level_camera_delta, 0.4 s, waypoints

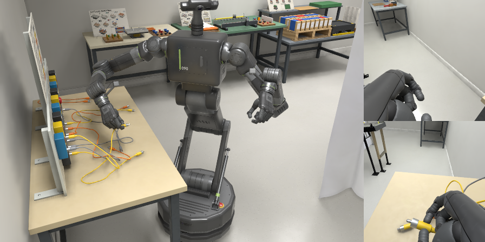R -288 747 1305, 53 84 8, 15 0 -99, 1, tips 18 37 106, 18 61 107, 6 45 62, -11 43 56, -22 42 51. L 277 644 1163, -55 83 -10, -17 1 99, 12, tips 17 -28 106, 18 -67 108, 6 -43 74, -10 -40 66, -21 -39 60. Base. Camera 880, -1 48 88, 100 2 0

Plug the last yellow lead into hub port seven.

R452487527500551501499t500506497i501493497m500499501r500500500l500500500 L500500500500500500501t500500500i500500500m500500500r500500500l500500500 B500500500
